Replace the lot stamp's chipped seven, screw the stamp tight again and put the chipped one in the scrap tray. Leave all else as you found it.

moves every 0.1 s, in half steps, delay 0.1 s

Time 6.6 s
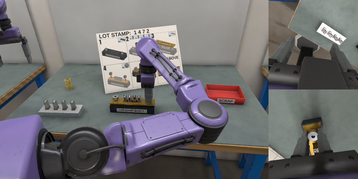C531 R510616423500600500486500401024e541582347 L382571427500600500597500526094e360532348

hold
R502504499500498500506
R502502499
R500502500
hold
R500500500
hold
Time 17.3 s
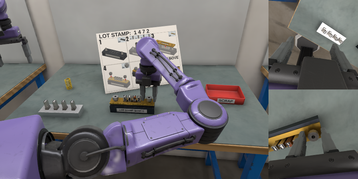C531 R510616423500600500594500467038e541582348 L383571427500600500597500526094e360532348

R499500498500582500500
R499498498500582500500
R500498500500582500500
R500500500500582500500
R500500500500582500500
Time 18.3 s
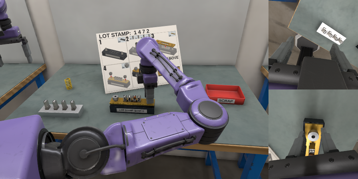C531 R510616423500600500507500400038e541582347 L383571427500600500597500526094e360532348

R500498500500582500500
R500498500500582500500
R500498500498582501500
R500500500498570501500
R500500500500546500500
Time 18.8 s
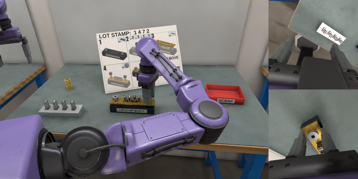C531 R510616422500600500451500413038e541582347 L383571427500600500597500526094e360532348

hold
R500500500500508500500
hold
hold
hold
hold
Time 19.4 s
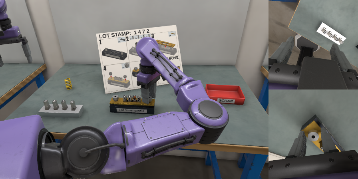C531 R511616423500600500439500421038e541582347 L383571427500600500597500526094e360532348

R498498501500500500497
R498498501500500500497
R500500500500500500497
R499500498
R499500498500500500497
hold
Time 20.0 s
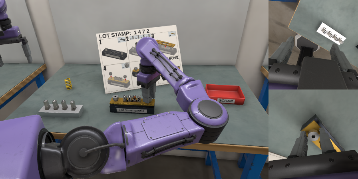C531 R510616423500600500439500421032e541582347 L383571427500600500597500526094e360532348

R500500500500500500497
hold
R500500500500500500497
hold
R500500500500500500497
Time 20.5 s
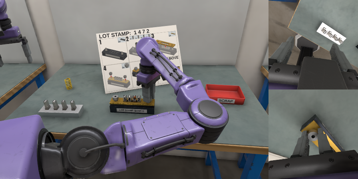C531 R510616423500600500439500421025e541582347 L382571427500600500597500526094e360532348

hold
R500500500500500500497
R500500500500500500497
R500500500500500500497
R500500500500500500497
R500500500500500500497
R500500500500500500497
R500500500500500500497
R500500500500500500497
R500500500500500500497
R500500500500500500497
R500500500500500500497
R500500500500500500497
R500500500500500500497
R500500500500500500497
R500500500500500500497
R500500500500500500497
R500500500500500500497
R500500500500500500497
R500500500500500500497
R500500500500500500497
R500500500500500500497
R500500500500496500497
R500500500500470500497
R500498500500438500497
R500498500500410500497
R500498500500398500497
R500498500500394500497
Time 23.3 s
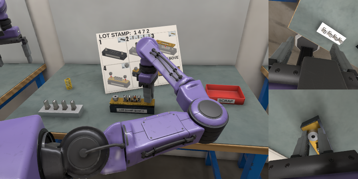C531 R510616423500600500468500405024e541582347 L383571427500600500597500526094e360532348

R500498500500394500497
R500498500502394499497
R500498500502394499497
R500498500500394500500
R500498500500392500497
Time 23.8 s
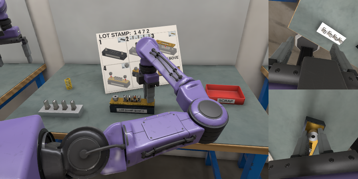C531 R510616423500600500541500409024e541582347 L383571427500600500597500526094e360532348

R500498500500392500497
R500498500500392500497
R500498500500394500497
R500498500500394500497
R500498500500394500497
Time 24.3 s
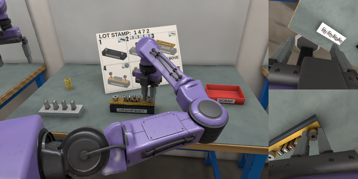C531 R510616423500600499589500455024e541582348 L383571427500600500597500526094e360532348

R500498500500394500497
R500498500500394500497
R500498500501394502497
R500498500501394502497
R500498500500392500500
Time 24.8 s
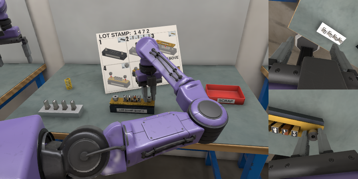C531 R510616423500600500594500534024e541582348 L383571427500600500597500526094e360532348

R500500500500396500497
R500500500500422500497
R500500500500456500497
R500500500500484500497
R500500500500496500497
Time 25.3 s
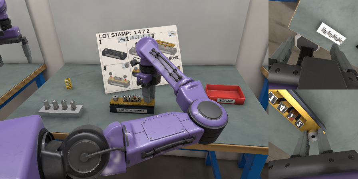C531 R510616423500600500562500579024e541583348 L383571427500600500597500526094e360532348

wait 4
R500498500
R500498500500500500497
R500496500500500500497
R500496500500500500497
R500500500500500500497
hold
R500500500500500500497
R500500500500500500497
R500500500500500500497
R500500500500500500497
R500500500500500500497
R500500500500500500497
R500500500500500500497
R500500500500500500497
R500500500500500500497
R500500500500500500497
R500500500500500500497
R500500500500500500497
R500500500500500500497
R500500500500500500497
R500500500500500500497
R500500500500500500497
R500500500500500500497
R500500500500500500497
R500500500500500500497
R500500500500500500497
R500500500500500500514
hold
hold
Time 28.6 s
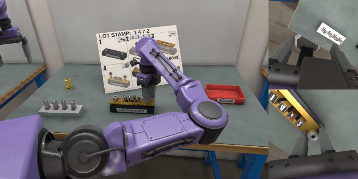C531 R510616423500600500561500579038e541583348 L383571427500600500597500526094e360532348

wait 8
R500500500500510500500
R500500500500534500500
R500500500500558500500
R499498498500574500500
R499498498500580500500
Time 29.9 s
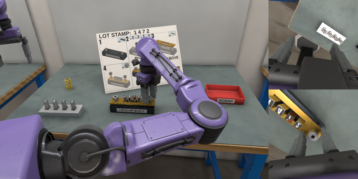C531 R510616423500600500572500569038e541582348 L383571427500600500597500526094e360532348

R497498500500582500500
R498500501500582500500
R500500500500582500500
R500500500500582500500
R500500500500582500500
